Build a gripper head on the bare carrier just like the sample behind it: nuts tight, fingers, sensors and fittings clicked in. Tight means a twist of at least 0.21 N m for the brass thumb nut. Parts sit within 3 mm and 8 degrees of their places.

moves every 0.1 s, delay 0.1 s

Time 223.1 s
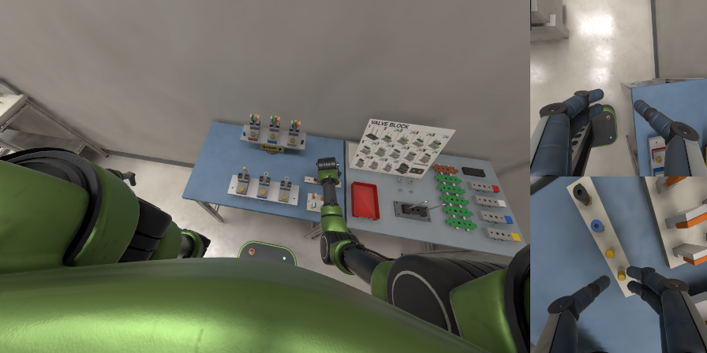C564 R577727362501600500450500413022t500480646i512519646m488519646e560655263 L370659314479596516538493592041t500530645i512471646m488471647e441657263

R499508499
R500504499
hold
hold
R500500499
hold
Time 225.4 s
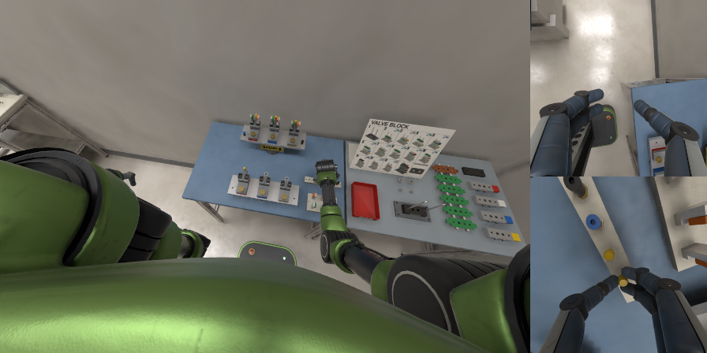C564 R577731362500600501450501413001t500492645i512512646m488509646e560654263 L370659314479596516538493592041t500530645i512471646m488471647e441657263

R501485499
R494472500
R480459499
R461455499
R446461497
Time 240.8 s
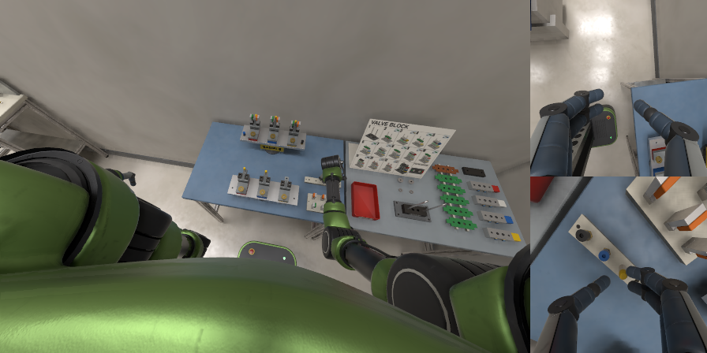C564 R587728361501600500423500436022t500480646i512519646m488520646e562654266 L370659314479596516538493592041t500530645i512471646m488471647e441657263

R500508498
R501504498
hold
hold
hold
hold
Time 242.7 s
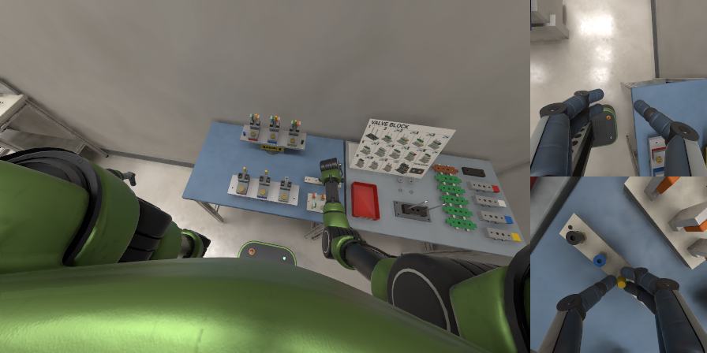C564 R587731360500600500423500437005t500489646i512511647m488513646e562654266 L370659314479596516538493592041t500530645i512471646m488471647e441657263

Rt500501499i500499499m500501500
Rt500504498i500497499m500498499
Rt500506497i500496498m500496498
hold
hold
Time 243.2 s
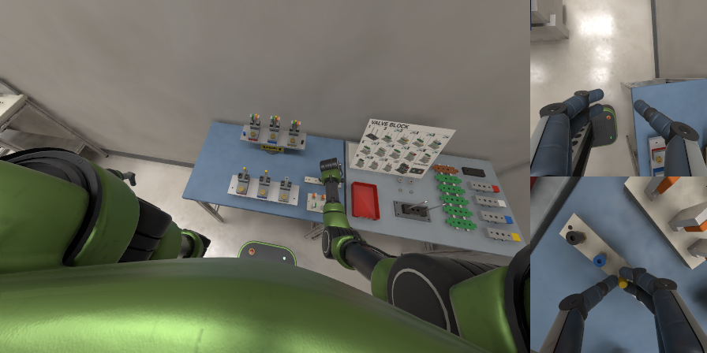C564 R587731360500600500423500437002t500492645i512509647m488512646e562654266 L370659314479596516538493592041t500530645i512471646m488471647e441657263

R501488499t500504498
R499476498t500503499i500497499m500497499
R485462497
R466455496
R446457494
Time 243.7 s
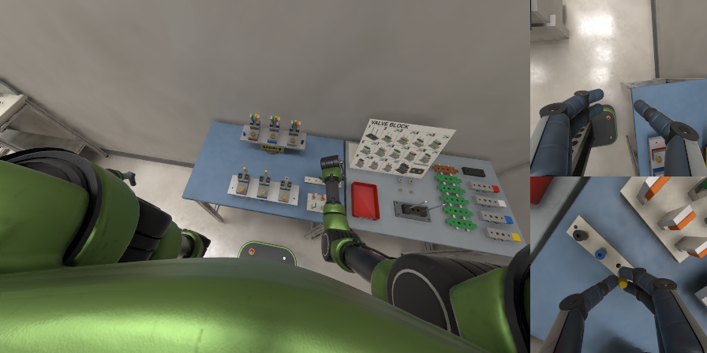C564 R584723359500600500423500437002t500492645i512509647m488512646e561654264 L370659314479596516538493592041t500530645i512471646m488471647e441657263

R433465493500500500500t500504498
R425470492t500505498i500496499m500496499
R422471492
R423470491
R426472490i500496498
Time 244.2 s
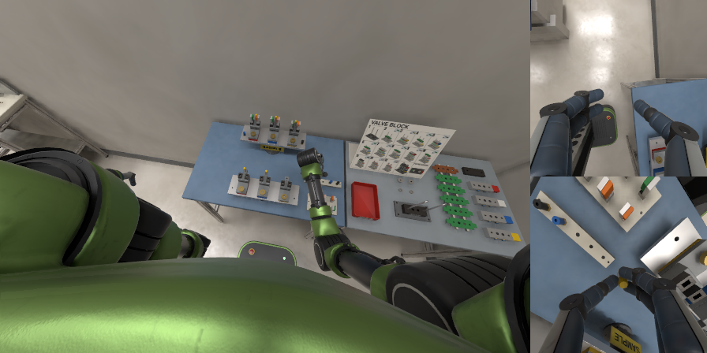C564 R555708357501600501423501437001t500492645i512508647m488512647e556655260 L370659314479596516538493592041t500530645i512471646m488471647e441657263

R437483492499501500500
R450496495
R470506498
R486511499500500501500
R497510499
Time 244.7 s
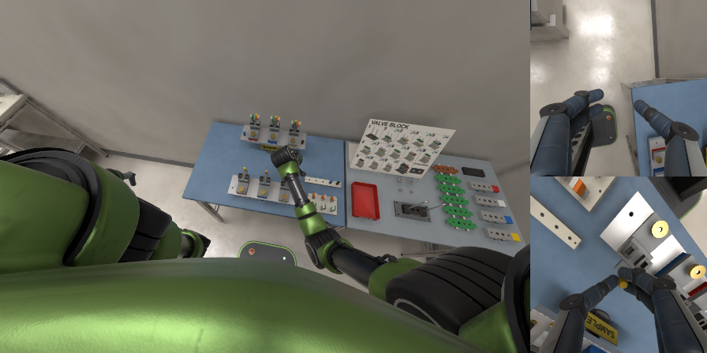C564 R532704355502600500422501437001t500492645i512508646m488512647e549654263 L370659314479596516538493592041t500530645i512471646m488471647e441657263

R500508499
hold
hold
hold
hold
R501500500500500501500
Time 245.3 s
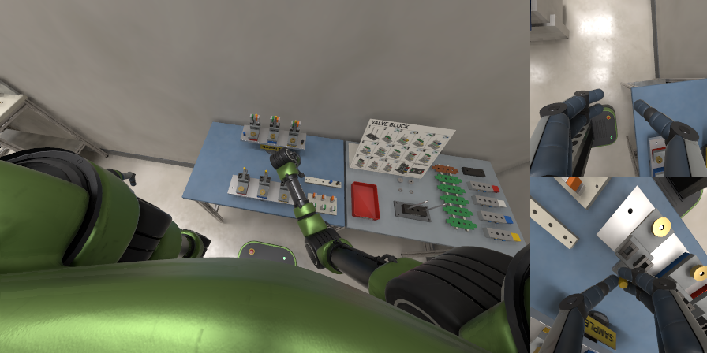C564 R532706355501600500422501437001t500492645i512508646m488512647e549654263 L370659314479596516538493592041t500530645i512471646m488471647e441657263

R502501501500500503500
R502502501
R502504501500500502500
R501505500
R501505499
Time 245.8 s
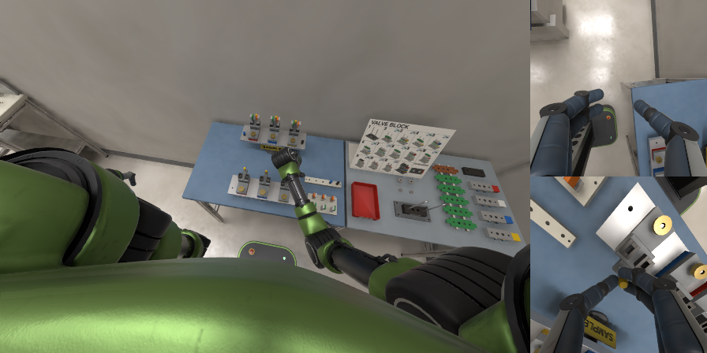C564 R532707356498600500422499437001t500492645i512508646m488512647e549654263 L370659314479596516538493592041t500530645i512471646m488471647e441657263

R501506499
R501506499
R500506500
R500506500
R500506500
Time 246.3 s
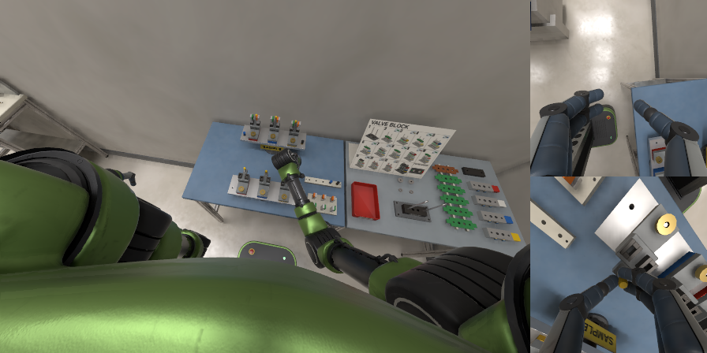C564 R532710356498600500422498437001t500492645i512508646m488512647e549654264 L370659314479596516538493592041t500530645i512471646m488471647e441657263

R501507499
R501499499
hold
hold
hold
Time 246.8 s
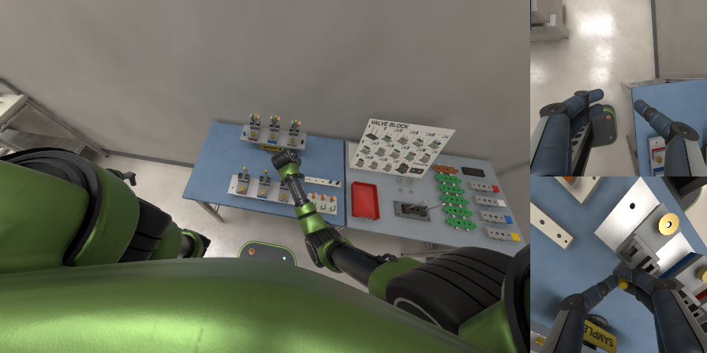C564 R532711356498600500422498437000t500492645i512508646m488512646e549654264 L370659314479596516538493592041t500530645i512471646m488471647e441657263

hold
hold
R500497500
R501496500
hold
R500496499
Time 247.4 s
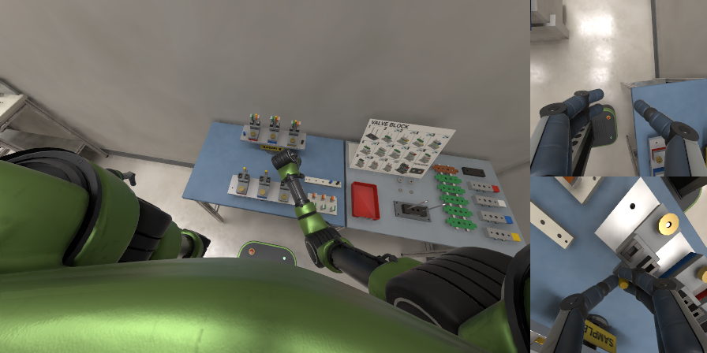C564 R532711356498600500422498437001t500493645i512508646m488512647e549654264 L370659314479596516538493592041t500530645i512471646m488471647e441657263

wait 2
R500498500t500503499i500497499
R500499500t500501500i500499500m500499500
Rt500499500i500501500m500501500
R500495499t500498500i500502500m500502500
R501475498t500497500i500504500m500504500
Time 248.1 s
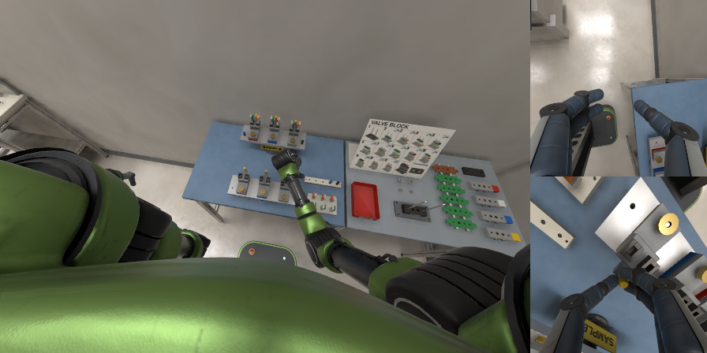C564 R532710356498600500422499437002t500491646i512509647m488513647e549654264 L370659314479596516538493592041t500530645i512471646m488471647e441657263

R504455496500499500500t500496500i500505500m500505500
R519458489500495500500t500487500i500513499m500512499
R537478480500490499500t500485500i500514500
R550504473500487499500i500510500m500506500
R555522471501485499500m500502500
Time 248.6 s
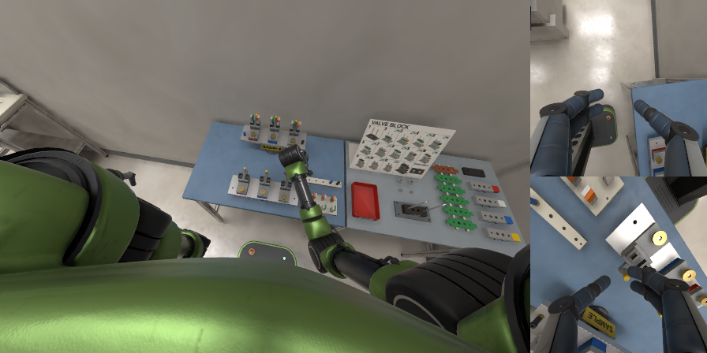C564 R540698352498600500427499432028t500478646i512522646m488525646e552655260 L370659314479596516538493592041t500530645i512471646m488471647e441657263

R555531470501485499500
R554535470501485499500
R550540471501485498500
R544545474501487498500
R529546482501491499500
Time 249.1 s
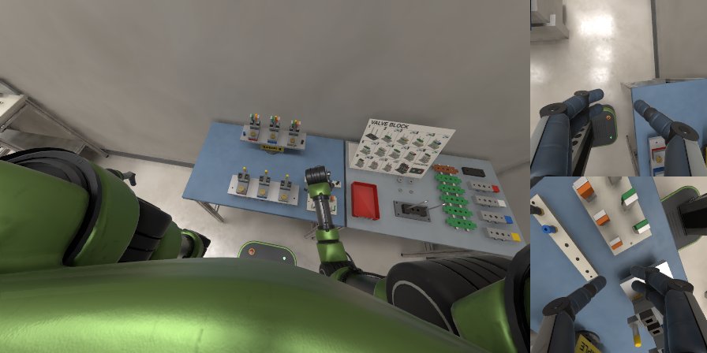C564 R562713340500600501444500417034t500474646i512525647m488525647e558658241 L370659314479596516538493592041t500530645i512471646m488471647e441657263

R515541490
R505531496500498499500
R502520498
R502512499
R501507498
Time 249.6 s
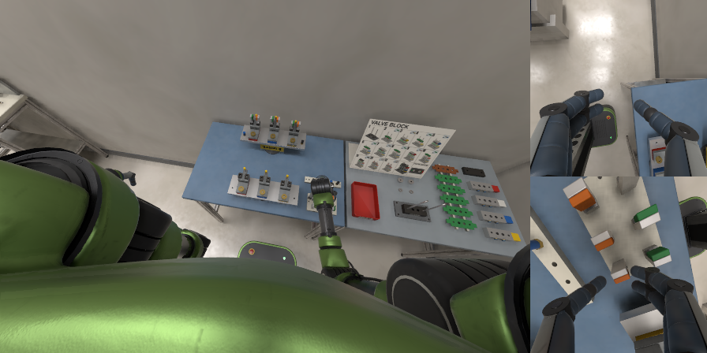C564 R568727337501600501450501414034t500474646i512525647m488525647e558658237 L370659314479596516538493592041t500530645i512471646m488471647e441657263

R501503498
hold
hold
R501499497t500504500i500496500m500496500
R502499495t500512500i500488500m500488500
R502499495t500512500i500488500m500488500
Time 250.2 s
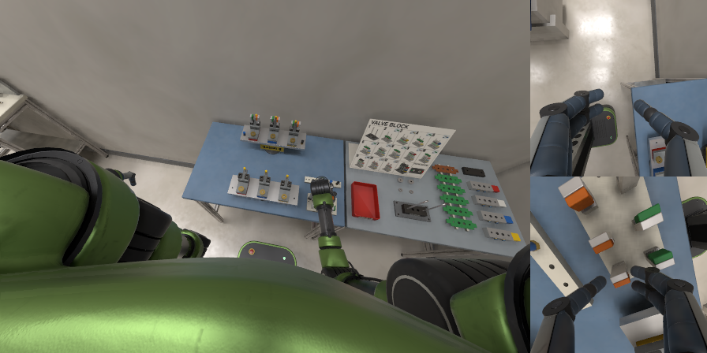C564 R568729337501600501450501414032t500475646i512524647m488525647e558658237 L370659314479596516538493592041t500530645i512471646m488471647e441657263

Rt500502499i500498499m500498499
Rt500504498i500497498m500498499
R501499499t500507496i500494497m500497498
hold
Rt500506498i500493498m500496499
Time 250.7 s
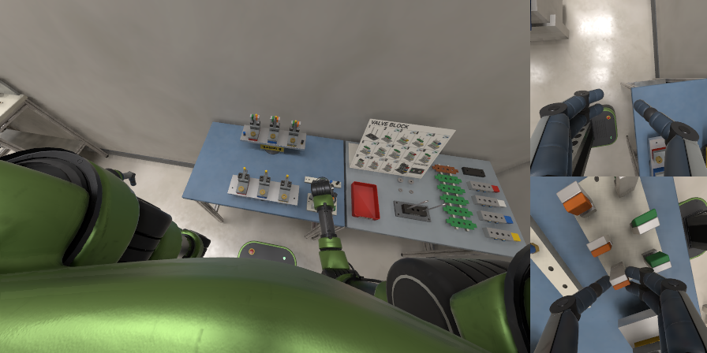C564 R568729336501600501450501414015t500484645i512517646m488515646e558658236 L370659314479596516538493592041t500530645i512471646m488471647e441657263

hold
Ri500492498
hold
Ri500491497
hold
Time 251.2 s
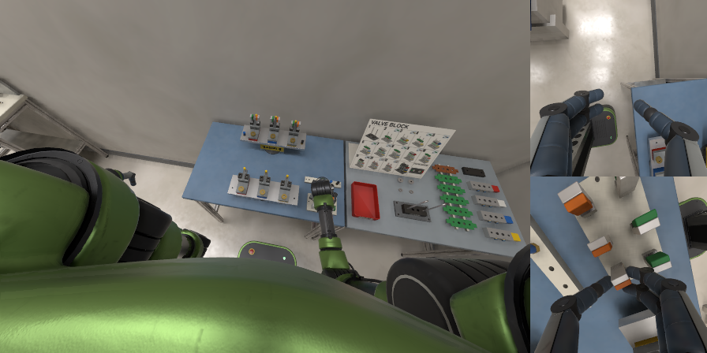C564 R569728336501600501450501414012t500485644i512518647m488512645e558658236 L370659314479596516538493592041t500530645i512471646m488471647e441657263

hold
R500489499
R497477499
R484462502
R469451505
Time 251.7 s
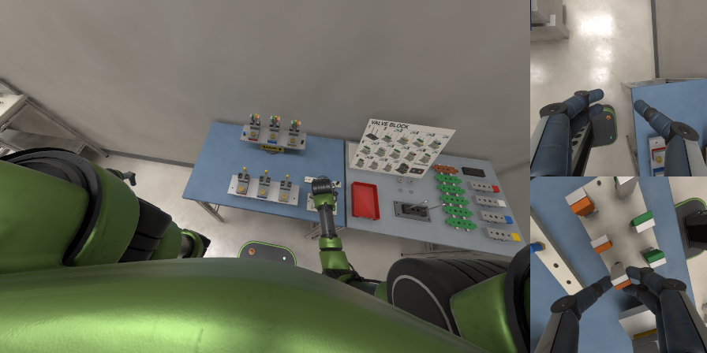C564 R568724336501600501450501414012t500485644i512518646m488511645e558658235 L370659314479596516538493592041t500530645i512471646m488471647e441657263

R455448508
R447450509
R444452511
R443452512500501501500
R443451512
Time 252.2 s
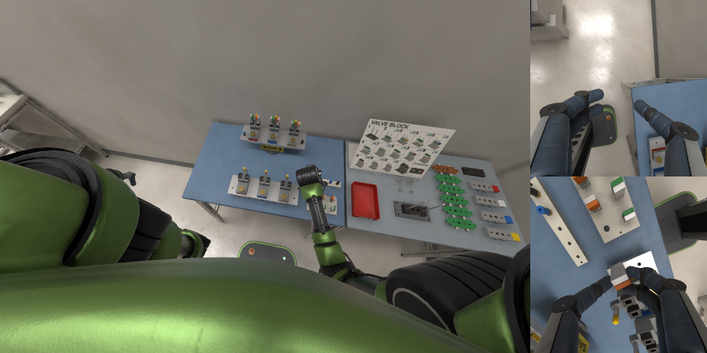C564 R548702340501600501450502414012t500485644i512518646m488511645e558658240 L370659314479596516538493592041t500530645i512471646m488471647e441657263

R443452512
R440457513
R436464514
R432480515
R429495515
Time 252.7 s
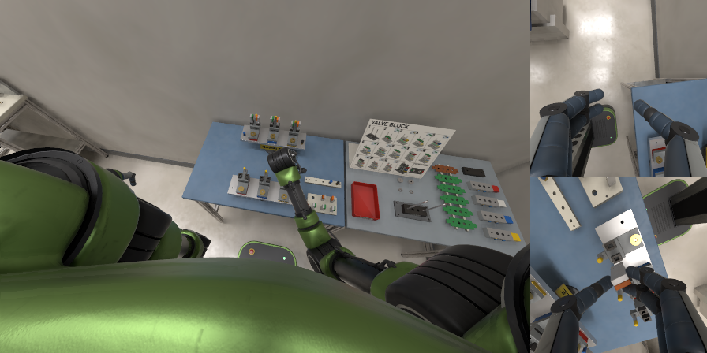C564 R521684346501600502449502414012t500485644i512518646m488511645e550656255 L370659314479596516538493592041t500530645i512471646m488471647e441657263

R428506516499501500500
R428510516
R428513515
R431516512
R445520509501500501500
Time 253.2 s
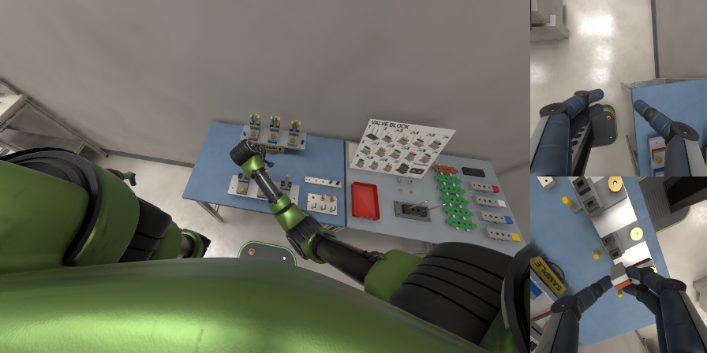C564 R490688353502600500448501415012t500485644i512518646m488511645e535649270 L370659314479596516538493592041t500530645i512471646m488471647e441657263

R461523507
R480521504
R492517501
R499511499i500490497
R501507498
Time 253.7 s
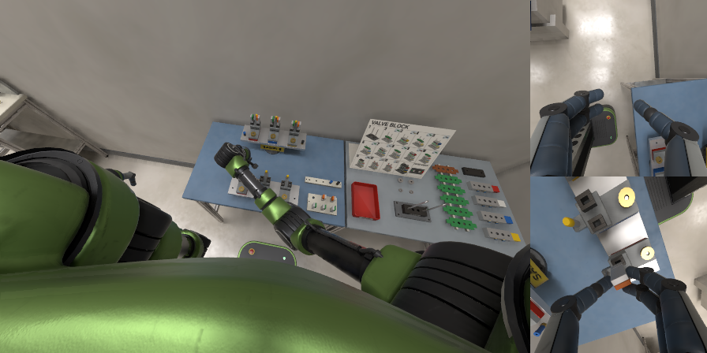C564 R476696356501600501448501415012t500485644i512518646m488511645e525643277 L371659314479596516538493592041t500530645i512471646m488471647e442657263

hold
hold
hold
hold
hold
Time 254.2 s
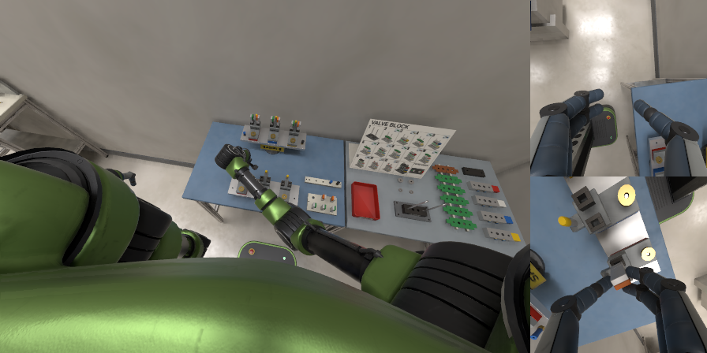C564 R476698356501600501448501415012t500485644i512517647m488511645e525643276 L371659314479596516538493592041t500530645i512471646m488471647e442657263

hold
Rt500504499i500490496m500499500
R502499499
hold
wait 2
R501499499500500501500
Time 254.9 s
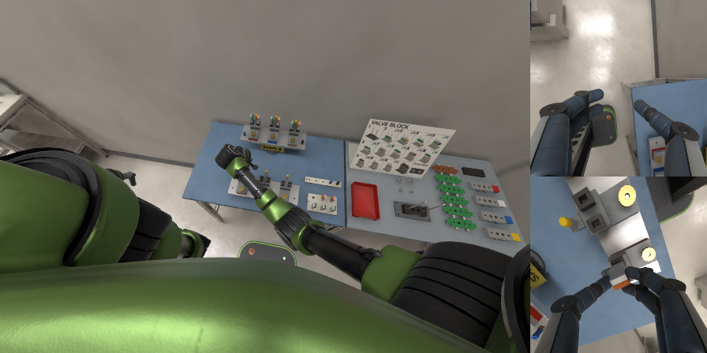C564 R476698356501600501448501415012t500484645i512517646m488511645e525643276 L371659314479596516538493592041t500530645i512471646m488471647e441657263

R502499500498500503500
R503500501496500506500
R503501500496500505500
R502502499
R501503499
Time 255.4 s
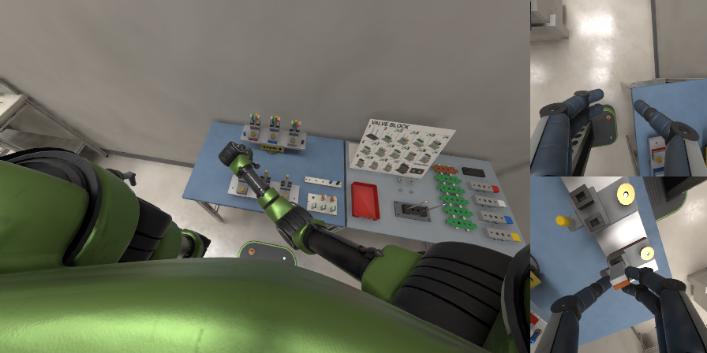C564 R477698357495600497448495415012t500484645i512517646m488511645e526643277 L371659314479596516538493592041t500530645i512471646m488471647e441657263

R501505498
R501506498
R502506498
R502506499
R501505499
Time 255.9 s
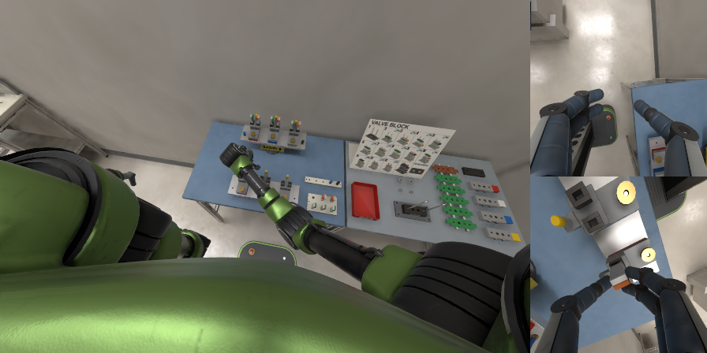C564 R477701356495600497448495415012t500484645i512517646m488511645e527643277 L371659314479596516538493592041t500530645i512471646m488471647e441657263

R501506499
R500506498
R500506498
R500507498
R501499499
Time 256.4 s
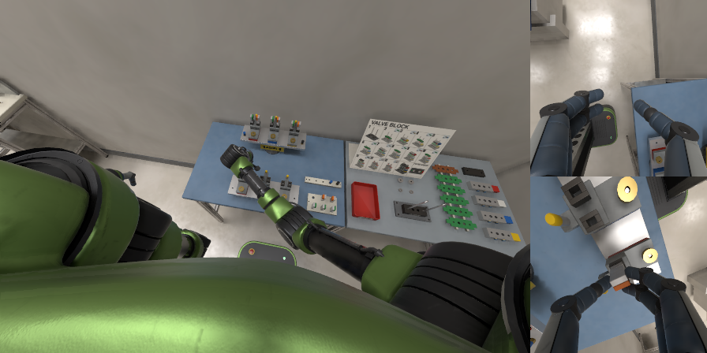C564 R477703357495600497448495415012t500484645i512516646m488511645e526643277 L370659314479596516538493592041t500530645i512471646m488471647e441657263

hold
hold
hold
hold
hold
R501497499
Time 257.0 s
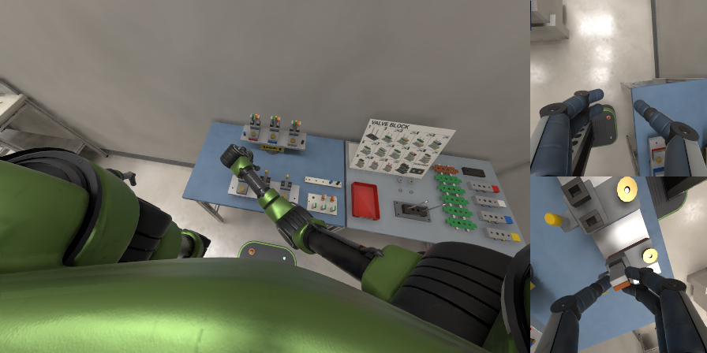C564 R477703357495600497448495415013t500484645i512516646m488511645e527643277 L371659314479596516538493592041t500530645i512471646m488471647e442657263

R501496499
R501496499
R501496499
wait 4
R501498499t500503499i500495499
R501499499t500499500i500499500
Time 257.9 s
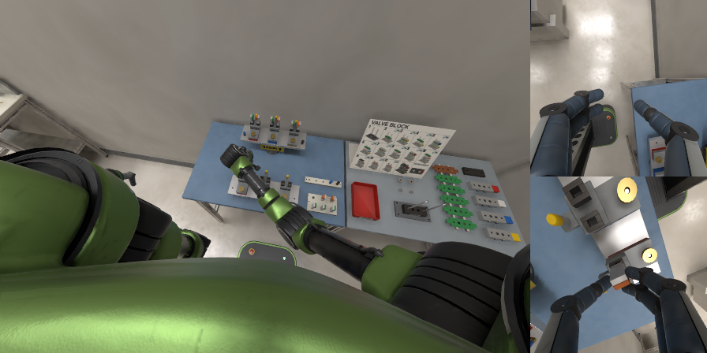C564 R477702357495600497448495415013t500483645i512518647m488511645e527643277 L371659314479596516538493592041t500530645i512471646m488471647e441657263

Rt500498500i500501500m500502500
R502495498t500497500i500502499m500503500
R503474499t500496500i500504499m500505500
R508454498t500493500i500507500m500510501
R526455492m500510501
R546472483i500503500m500508501
R562494475500500499500t500498500i500501500m500505501
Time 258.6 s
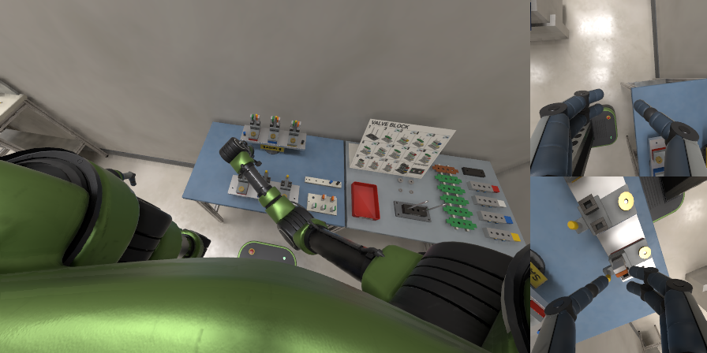C564 R480691356495600497448495415028t500476645i512524646m488519645e528644276 L371659314479596516538493592041t500530645i512471646m488471647e442657263

R568508471500500498500
R570517470m500502501
R570520470501499498500
R569522471
R568522471
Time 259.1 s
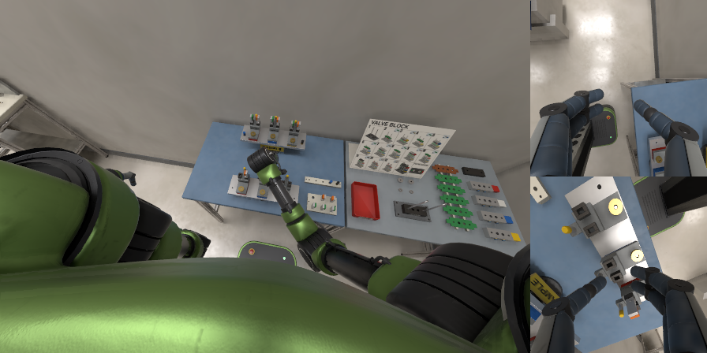C564 R507693346496600498448496414033t500474645i512525646m488525647e545654260 L370659314479596516538493592041t500530645i512471646m488471647e441657263

R567519472501500498500
R566516472
R566515471501500498500
R567516470501499498500
R567518469
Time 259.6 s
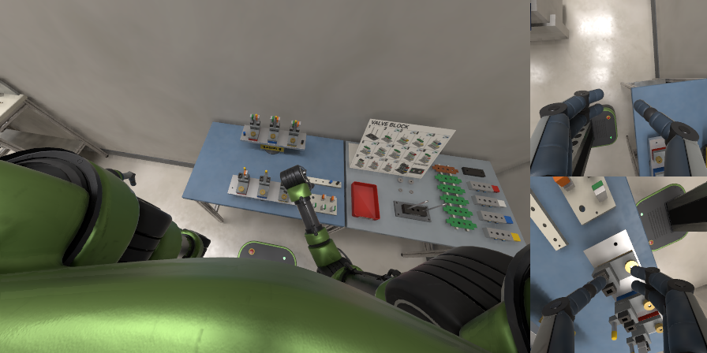C564 R536701334498600499449498414033t500474645i512525646m488525647e558658239 L370659314479596516538493592041t500530645i512471646m488471647e441657263

R566522469501500498500
R557535474501500498500
R545548481
R527552489
R512547496
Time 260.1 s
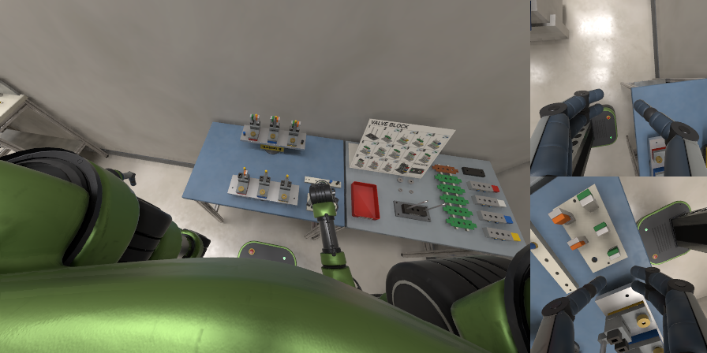C564 R563714323500600500449500414033t500474645i512525646m488525647e559656222 L370659315479596516538493592041t500530645i512471646m488471647e441657264

R504534500
R502522501
R501512500
R501507499
R501503499
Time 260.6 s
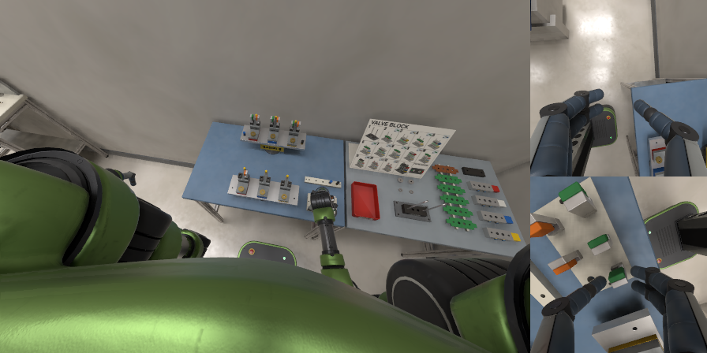C564 R566728322500600500449500414033t500474645i512525646m488525647e558656222 L370659314479596516538493592041t500530645i512471646m488471647e441657263

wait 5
R500500499
hold
hold
R500498500t500507501i500493501m500491500
R500496500501499500500t500511501i500489501m500488500
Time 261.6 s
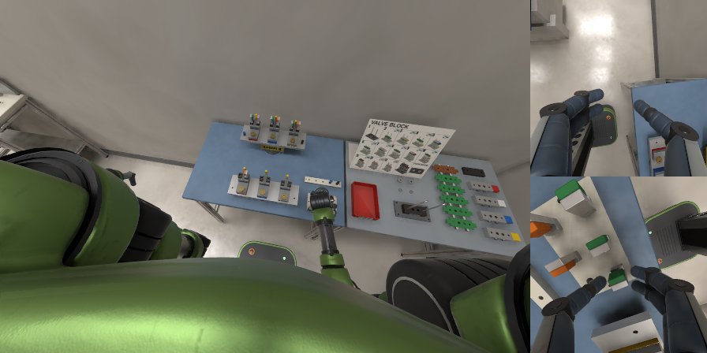C564 R566729322500600500449500414033t500475645i512524646m488525647e558656223 L370659314479596516538493592041t500530645i512471646m488471647e441657263

R500496500t500511500i500488500m500489500
R500497499t500504499i500497499m500497499
Rt500506497i500495497m500496498
Rt500508496i500492496m500495497
Ri500492497m500495498
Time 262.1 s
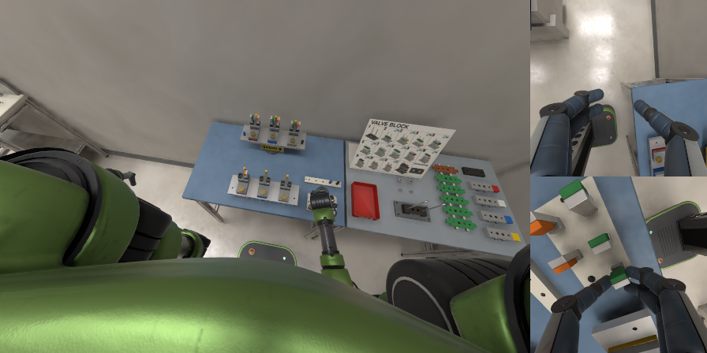C564 R566728322500600501450501413014t500484645i512518647m488513646e558656222 L370659314479596516538493592041t500530645i512471646m488471647e441657263

Rt500506498
Ri500491497
hold
hold
R501488499
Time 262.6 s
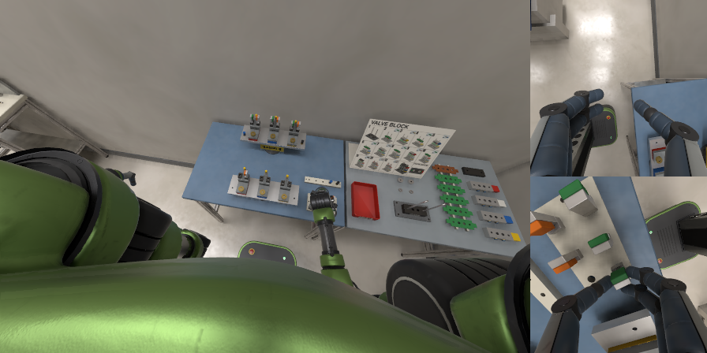C564 R566728322500600501450501413011t500485644i512518647m488509644e558656222 L370659314479596516538493592041t500530645i512471646m488471647e441657263

R499476500
R486461504
R469452510
R451453516
R440461520499500500500
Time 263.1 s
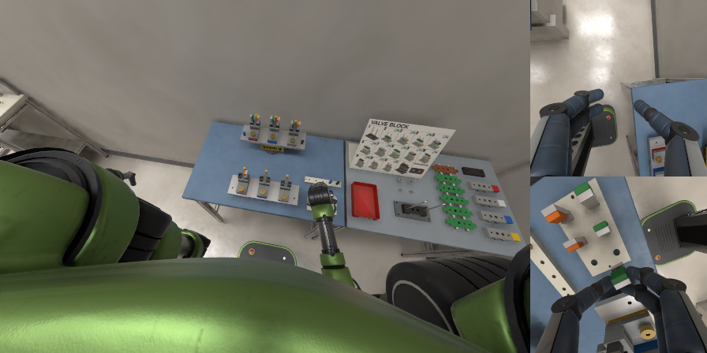C564 R560715325501600501450501413011t500485644i512518647m488509644e559656223 L370659314479596516538493592041t500530645i512471646m488471647e441657264

R433467523499501500500
R430470525
R430470525
R431469524
R431468524
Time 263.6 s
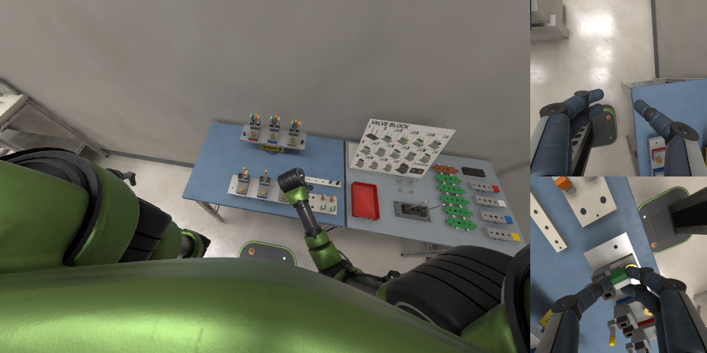C564 R531701335501600501449501414011t500485644i512518647m488509644e558658240 L370659314479596516538493592041t500530645i512471646m488471647e441657263

R431467524
R431467523500501501500
R431467522
R431468523
R430469524
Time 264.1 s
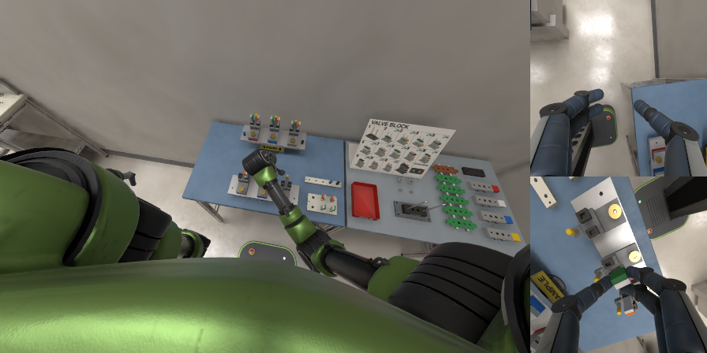C564 R500687345501600500449501414011t500485644i512518647m488509644e543654261 L370659314479596516538493592041t500530645i512471646m488471647e441657263

R429470525
R430476525
R442501521
R458528515
R478545507
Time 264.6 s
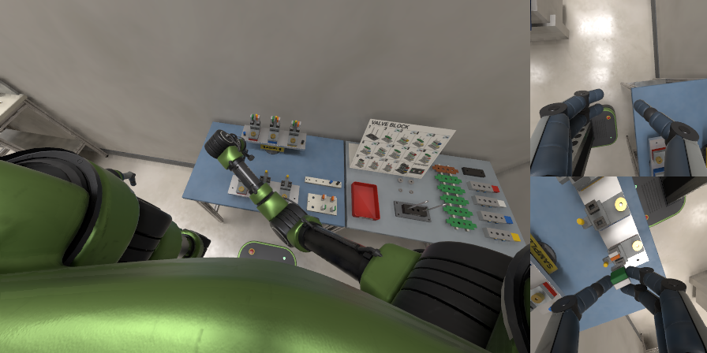C564 R472680356501600500449501414011t500485644i512518647m488509644e522641278 L371659314479596516538493592041t500530645i512471646m488471647e442657263

R492547501
R500537499501501501500
R502525499
R502514499
R502508499
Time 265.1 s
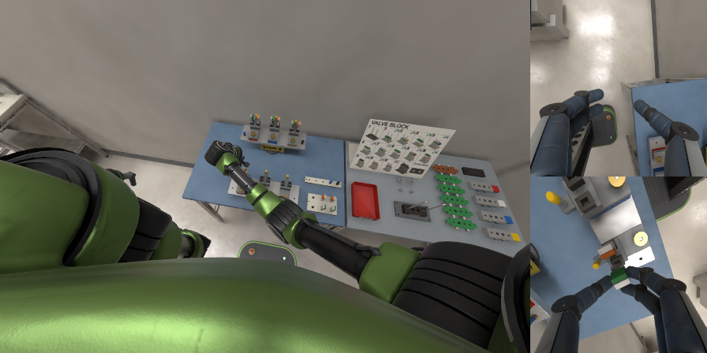C564 R467696358501600500448501415011t500485644i512518647m488509644e518638281 L371659314479596516538493592041t500530645i512471646m488471647e441657263

hold
hold
hold
hold
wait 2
Rt500504499i500490497
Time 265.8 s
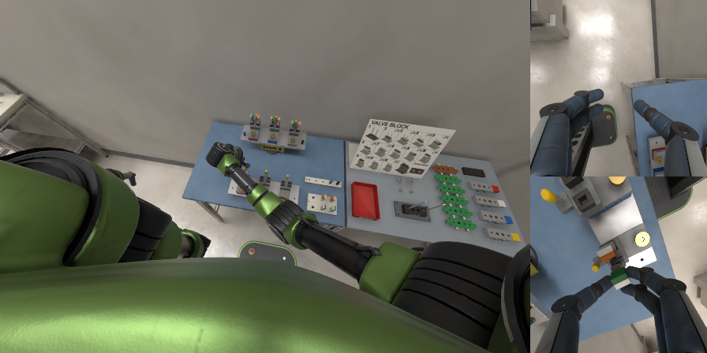C564 R468698358501600501448501415011t500485644i512518647m488509644e519638280 L371659314479596516538493592041t500530645i512471646m488471647e441657263

hold
hold
R503499499499500502500
R504500500497501505500
R505500500496502506500
